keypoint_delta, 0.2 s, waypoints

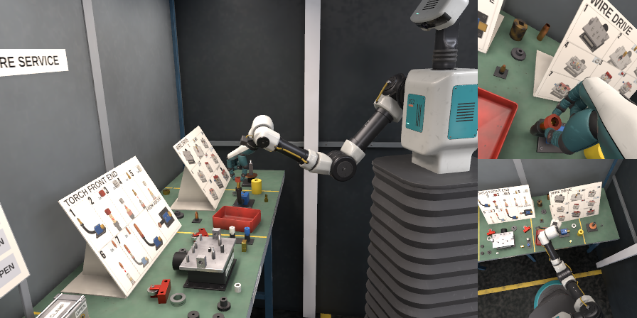R -22 453 1358, 1 100 0, -86 0 52, 10, tips 15 29 124, 15 62 126, 6 45 62, -10 42 56, -22 42 51. Base. Camera 600, -1 27 96, 100 4 0

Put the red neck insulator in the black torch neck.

R500511500492501505510501494t502512496i501488497m500500500r500500500l501499501 B500500500
